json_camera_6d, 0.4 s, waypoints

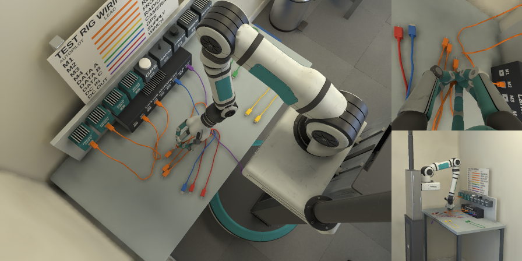R -60 50 1246, -66 56 51, -31 -82 49, 5, tips 0 -9 141, 7 -2 140, 5 7 141, -3 13 143, -11 -11 143. Base. Camera 2126, 2 -29 -96
{"arm": {"position": [-0.060, 0.050, 1.246], "rotation": [-0.686, -0.160, -0.710, -0.313, -0.816, 0.486], "gripper": 0.005, "thumb": [0.000, -0.009, 0.141], "index": [0.007, -0.002, 0.140], "middle": [0.005, 0.007, 0.141], "ring": [-0.003, 0.013, 0.143], "little": [-0.011, -0.011, 0.143]}, "base": [0.000, 0.000, 0.000]}

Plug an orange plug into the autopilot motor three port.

{"arm": {"position": [-0.026, 0.001, 1.247], "rotation": [-0.652, -0.456, -0.606, 0.127, -0.853, 0.506], "gripper": 0.007, "thumb": [0.000, 0.004, 0.131], "index": [-0.013, 0.004, 0.124], "middle": [-0.008, -0.011, 0.123], "ring": [0.009, -0.013, 0.122], "little": [0.012, 0.006, 0.122]}, "base": [0.000, 0.000, 0.000]}
